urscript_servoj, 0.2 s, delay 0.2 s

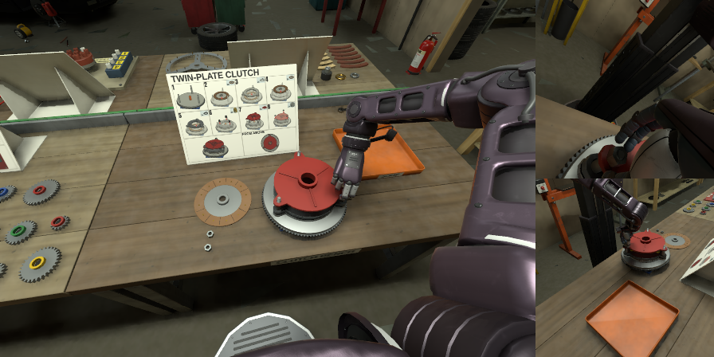R joints 110 50 -145 84 139 -81 -141, 401 -297 973, 0 0 -100, -87 49 0, 30, tips 13 18 104, 20 60 106, 5 60 106, -8 34 55, -18 33 50. Torso joints 735. Base. Head -13 52. Camera 125 -19 1449, 60 -14 -79, -23 -97 0
servoj([1.9235, 0.8645, -2.5261, 1.4666, 2.4200, -1.4057, -2.4569])
rq_move(161)
set_thumb([0.013, 0.018, 0.104])
set_index([0.020, 0.060, 0.106])
set_middle([0.005, 0.060, 0.106])
set_ring([-0.008, 0.034, 0.055])
set_little([-0.018, 0.033, 0.050])
set_torso([0.735])
set_base([0.000, 0.000, 0.0000])
set_head([-0.2311, 0.9068])

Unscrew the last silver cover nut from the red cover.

servoj([1.8074, 1.2055, -2.2009, 1.5982, 2.3488, -1.1919, -1.7504])
set_index([0.020, 0.061, 0.105])
set_ring([-0.008, 0.033, 0.055])
set_little([-0.017, 0.033, 0.050])
set_torso([0.729])
set_base([0.000, 0.000, 0.0004])
